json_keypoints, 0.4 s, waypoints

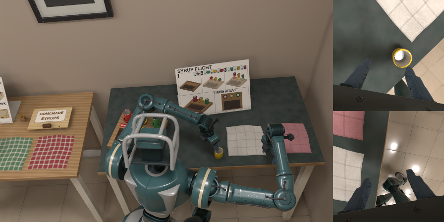R 362 -440 113, 0 0 -100, -70 -71 0, 70. L 354 -150 101, 16 -12 -98, -60 -80 0, 67. Base. Camera -608 -437 1547, 57 31 -76, 38 -92 -10
{"right": {"points": [362.2, -440.1, 233.2, 393.6, -408.1, 113.2, 330.5, -472.0, 113.2]}, "left": {"points": [335.5, -135.1, 218.2, 328.3, -185.0, 100.8, 380.6, -115.0, 100.4]}, "base": [0.0, 0.0, 0.000]}

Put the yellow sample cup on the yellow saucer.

{"right": {"points": [362.0, -440.2, 233.0, 397.0, -404.6, 113.0, 326.8, -475.7, 113.0]}, "left": {"points": [330.8, -166.7, 209.5, 321.7, -216.9, 92.4, 377.3, -149.3, 91.8]}, "base": [-0.1, 0.0, 0.000]}
